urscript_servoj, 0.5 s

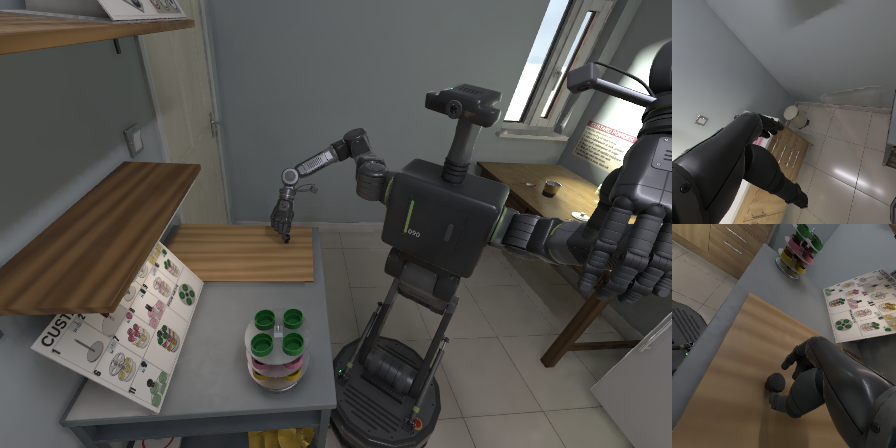R joints 88 144 -113 114 122 -50 -76, 78 -525 54, 0 0 -100, 91 42 0, 26, tips 15 19 124, 15 75 125, 6 44 74, -10 40 66, -22 39 60. L joints 131 40 -67 80 88 -115 40, 418 244 581, 0 0 -100, -100 0 0, 96, tips 15 12 123, 21 -106 124, 4 -106 125, -13 -107 122, -28 -104 102. Torso joints 325. Base. Camera 823 132 783, -72 -42 -56, -55 83 9
servoj([1.5327, 2.5166, -1.9672, 1.9843, 2.1262, -0.8753, -1.3242]) # right
rq_move(187) # right
set_thumb([0.015, 0.019, 0.124]) # right
set_index([0.015, 0.075, 0.125]) # right
set_middle([0.006, 0.044, 0.074]) # right
set_ring([-0.010, 0.040, 0.066]) # right
set_little([-0.022, 0.039, 0.060]) # right
servoj([2.2849, 0.7000, -1.1691, 1.3955, 1.5277, -2.0018, 0.6895]) # left
rq_move(0) # left
set_thumb([0.015, 0.012, 0.123]) # left
set_index([0.021, -0.106, 0.124]) # left
set_middle([0.004, -0.106, 0.125]) # left
set_ring([-0.013, -0.107, 0.122]) # left
set_little([-0.028, -0.104, 0.102]) # left
set_torso([0.325])
set_base([0.000, 0.000, 0.0000])

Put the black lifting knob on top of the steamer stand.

servoj([1.5132, 2.4898, -2.0136, 1.9685, 2.1522, -0.8210, -1.3647]) # right
rq_move(223) # right
set_thumb([0.015, 0.028, 0.124]) # right
set_index([0.015, 0.065, 0.126]) # right
set_ring([-0.011, 0.040, 0.066]) # right
set_little([-0.021, 0.039, 0.060]) # right
set_base([0.000, 0.000, 0.0001])
